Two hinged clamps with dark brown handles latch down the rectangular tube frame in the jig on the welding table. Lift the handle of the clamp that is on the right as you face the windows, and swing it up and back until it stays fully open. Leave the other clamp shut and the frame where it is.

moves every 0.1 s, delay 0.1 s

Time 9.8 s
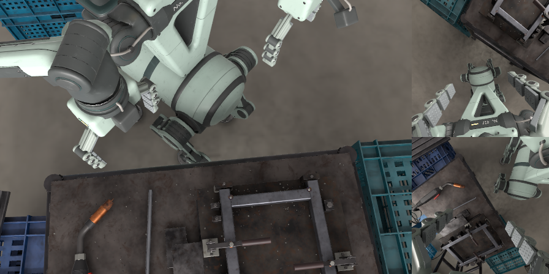C571 R467647304500600500563500577116e395625325 L540647352500600500437500423116e578623419

hold
R502500499500502500500
R505501497500505500496
R508501495500507500500
R509501494500508500493
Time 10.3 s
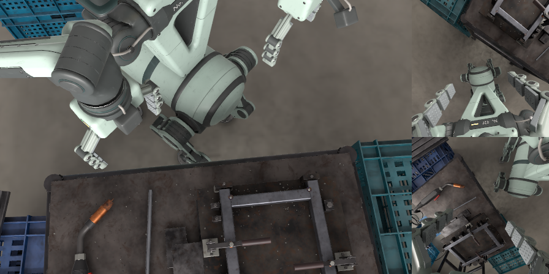C571 R469648303500600500567500574116e395625325 L540647352500600500437500423116e578623419

R511501494500509500500
R513502494500509500497
R514503493500510500500
R513503493500511500497
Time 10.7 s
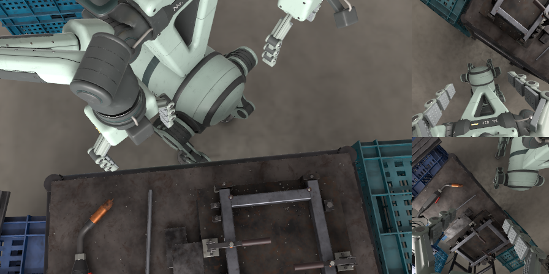C571 R474648300500600500577500564106e399620326 L541647352500600500437500423116e578623419

R514503493499511499500
R516503493499512499496
R517504492500513500500
R517505491500513500497
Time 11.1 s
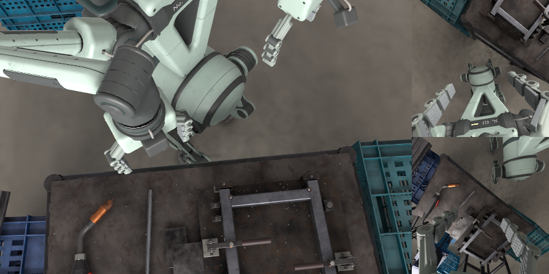C571 R480650297500600500587500549099e404616326 L540647352500600500437500423116e578623419

R517506490500513500500e515488503
R517506490499513499496e515491499
R518507490499514500500e515495495
R518509490499514500496e516497492
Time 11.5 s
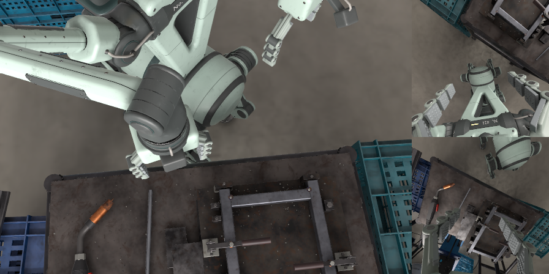C571 R488652292499600499595501530092e412611326 L541647352500600500437500423116e578622419

R519509490499514500500e516500490
R519508490499515500496e516502487
R519508489500515500500e516503486
R519509488499515500496e516503486
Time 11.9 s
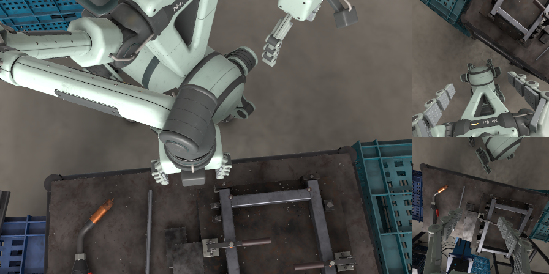C571 R496656288498600499600502508084e420610322 L540647352500600500437500423116e578623419

R519511489499516500500e517504487
R519513490499516500496e517504488
R519513491499515500500e517505488
R518512492498515501495e517505488
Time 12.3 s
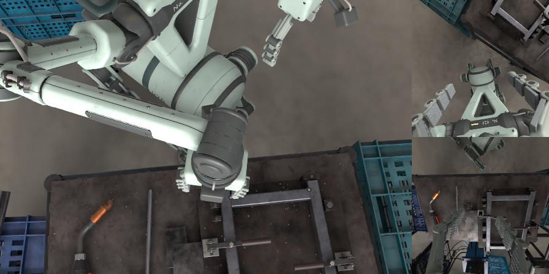C571 R505661283497600499599503484076e428611316 L541647352500600500437500423116e578623419

R518512491498516501500e518505488
R519512491498516501496e518506489
R518513491498516501500e519506490
R518513491498516501496e519507490
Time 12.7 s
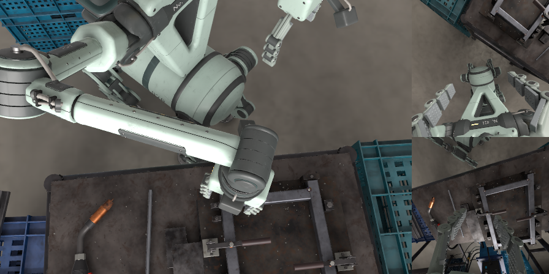C571 R513666279494600497592505460067e436614311 L540648352500600500437500423116e578623419

R517513491497516501500e518507490
R516513491497515501496e518508491
R516513492497515501500e518509491
R516514493497515501496e518509491
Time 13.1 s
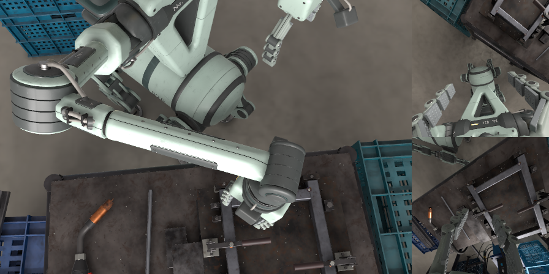C571 R520672275490599495579505439059e445617306 L541648352500600500437500423116e578623419

R514514492496515502500e518509492
R512513492496515502497e517510492
R512513493496514502500e516511492
R511513494496513502497e516510493
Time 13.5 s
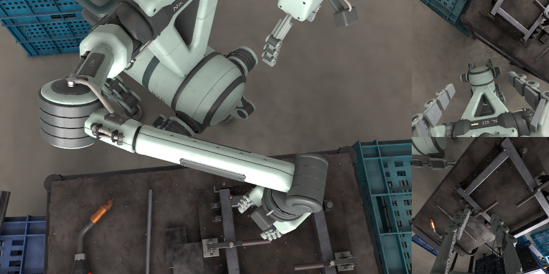C571 R526678271486599493563503422052e453621303 L541647352500600500437500423116e578623419

R510513494496513502500e515508496
R509513494496513502500
R508512495495513502500
R508511495495513502500e514505499
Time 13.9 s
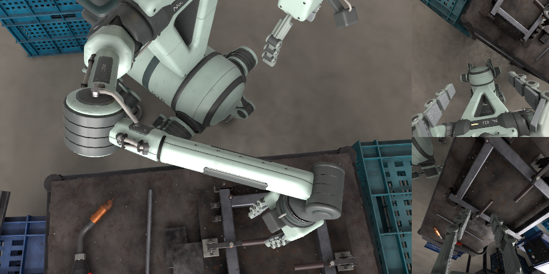C571 R530684269480598490546501411049e461624301 L541648352500600500437500423116e578623419

R507510496495512502500e512512494
R506510497495511502500e510515492
R505509497495510502500e509515492
R504509497496510502500e509514493
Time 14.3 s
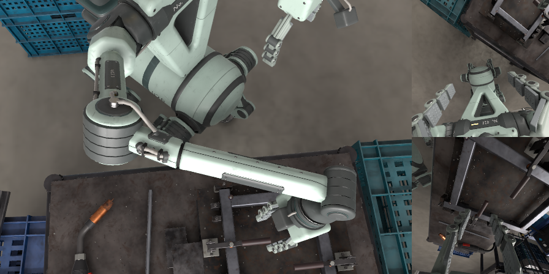C571 R533688267475596487529495404049e467629299 L541648352500600500437500423116e578623419

R503509497496509502500e509514494
R503508497496508502500e508514494
R503507498496508502500e507515494
R502507498496508502500e507514495
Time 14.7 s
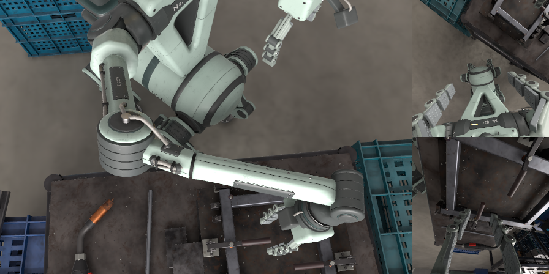C571 R535692266470594485515490402049e470635296 L541647352500600500437500423116e578623419

R501505498497505501500e505509497
R501502499e502503499
Re500500500
R500500500500500500500
hold
